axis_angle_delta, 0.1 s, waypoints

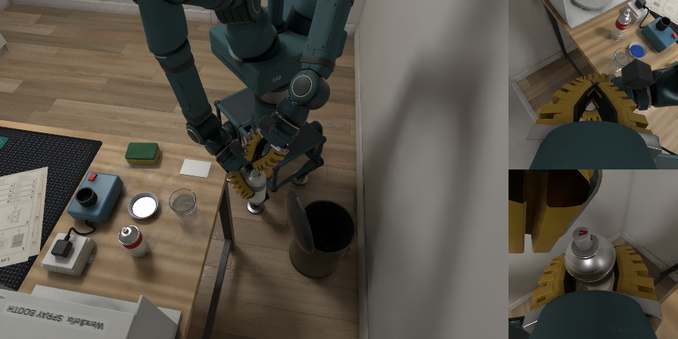R 462 -398 898, 85 22 -47, 25 -97 0, 47. L 458 -398 992, 2 -71 -71, -100 -4 0, 0. Camera 805 -652 1585, -46 33 -82, 58 81 0

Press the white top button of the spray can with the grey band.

right position: 0.0 0.0 0.0; gripper: 3.7
left position: 0.0 -0.7 -1.5; rotation: -0.77 -0.52 0.37 0.1
